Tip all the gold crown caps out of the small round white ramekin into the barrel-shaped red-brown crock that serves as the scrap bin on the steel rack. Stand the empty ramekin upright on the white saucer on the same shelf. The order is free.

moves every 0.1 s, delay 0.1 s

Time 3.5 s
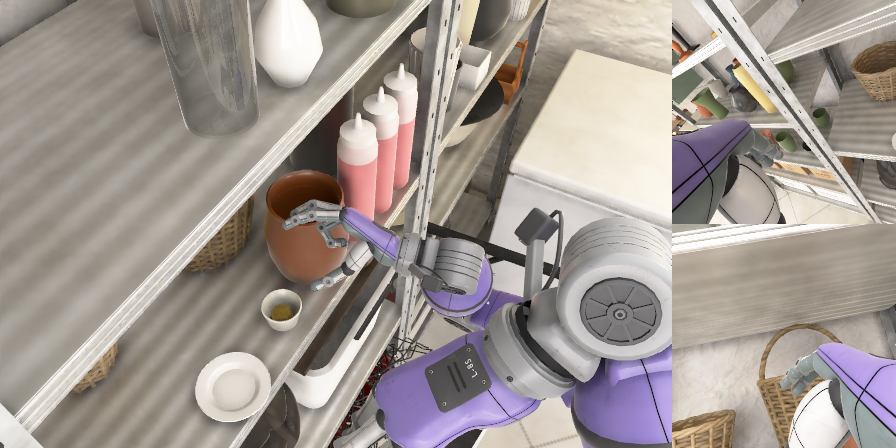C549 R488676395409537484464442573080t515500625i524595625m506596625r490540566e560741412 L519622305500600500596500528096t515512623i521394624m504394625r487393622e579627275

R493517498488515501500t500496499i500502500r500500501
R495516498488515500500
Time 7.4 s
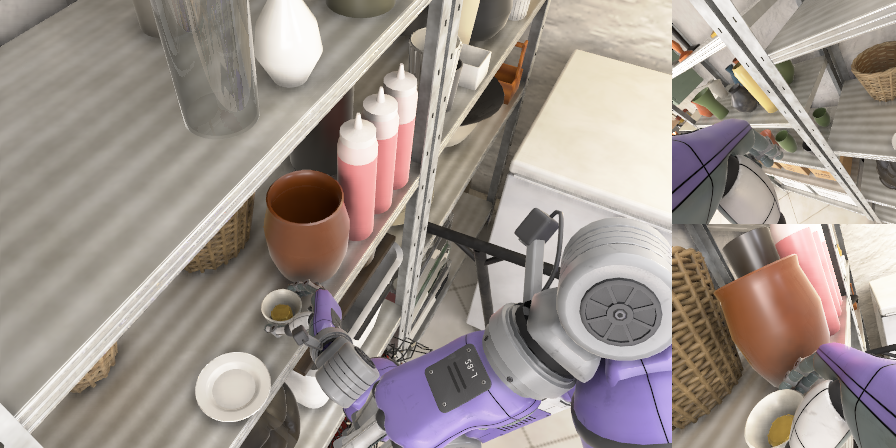C549 R478718398425555537544500590065t515507624i523588626m506586625r490540566e549751361 L519622305500600500596500528096t515512623i521394624m504394625r487393622e579627275

Rt500499500i500496500m500495500
Rt500502500i501500500m500499500
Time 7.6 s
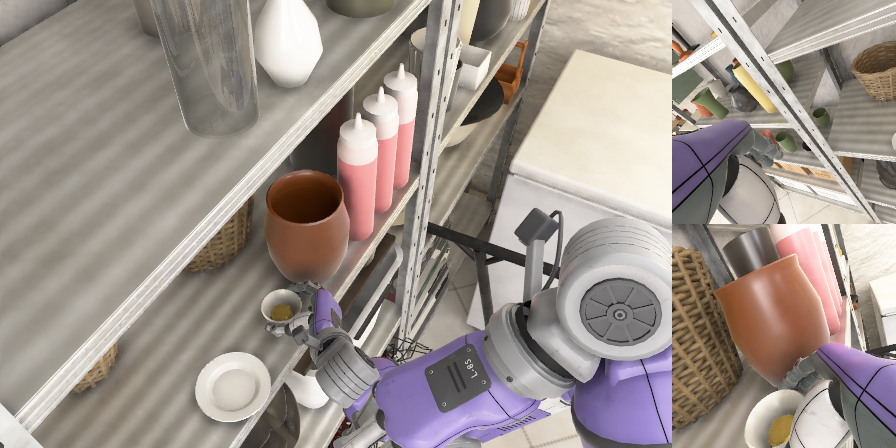C549 R478718398425555537544500590062t515508624i523586626m506583625r490540566e549751361 L519622305500600500596500528096t515512623i521394624m504394625r487393622e579627275

Rt500508500i500499500m500498500r500500498
Rt501515499i500497500m500497499r500500497
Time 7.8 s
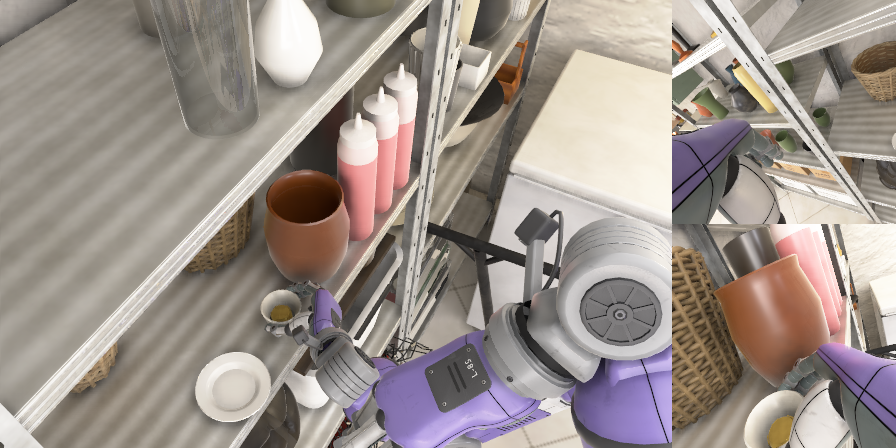C549 R478718398425555537544500590061t515509624i524587626m506584626r490540565e549751361 L519622305500600500596500528096t515512623i521394624m504394625r487393622e579627275

Ri499495500m500495499
Rt501514499i499493500m500492499r500500497
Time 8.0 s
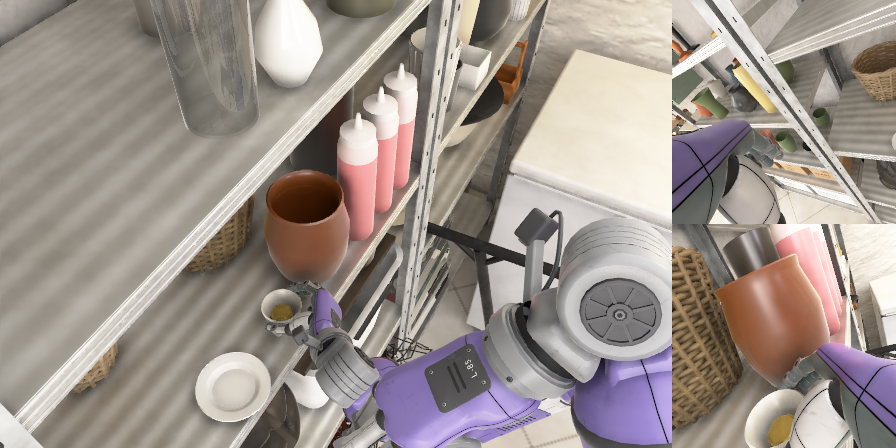C549 R478718398425555537544500590060t515510624i524587626m506584625r490540564e549751361 L519622305500600500596500528096t515512623i521394624m504394625r487393622e579627275

Ri499492500r500500497
hold
Rr500500497
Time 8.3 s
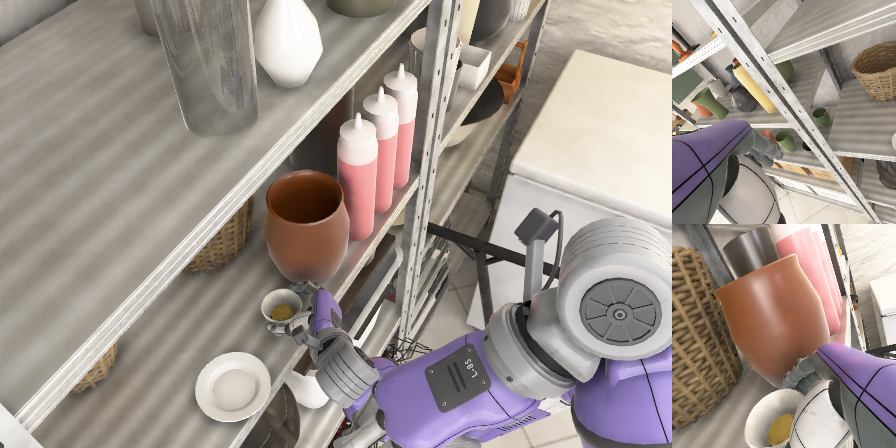C549 R478718398425555537544500590059t515510624i523586626m506583625r490540561e549751361 L519622305500600500596500528096t515512623i521394624m504394625r487393622e579627275

R499498500
R499491500500502500500r500501497e493494502
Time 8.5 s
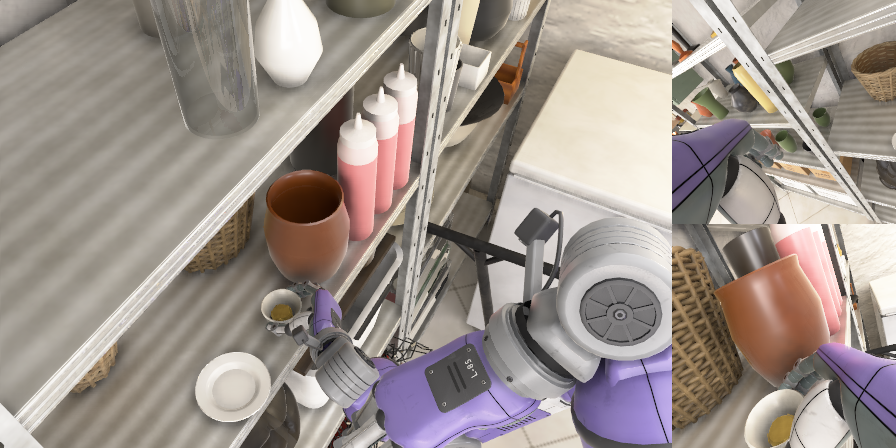C549 R478717398425555537544500590059t515510624i523586626m506583625r490540559e549751361 L519622305500600500596500528096t515512623i521394624m504394625r487393622e579627275

R499482500500503500500e486488501
R501467499500505500500e478479498
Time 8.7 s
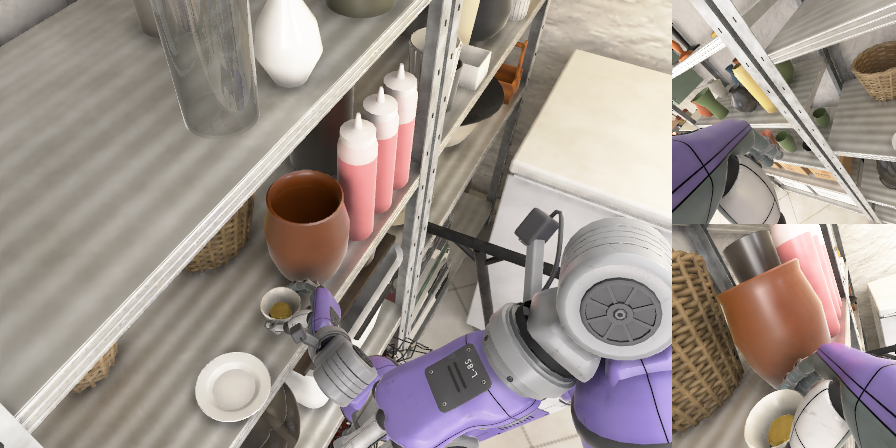C549 R477714399426555539546500589059t515510624i523586626m506583625r490541558e546749362 L519622305500600500596500528096t515512623i521394624m504394625r487393622e579627275

R503456497500506500500r500501498e472470496
R507448496500505500500e471465494
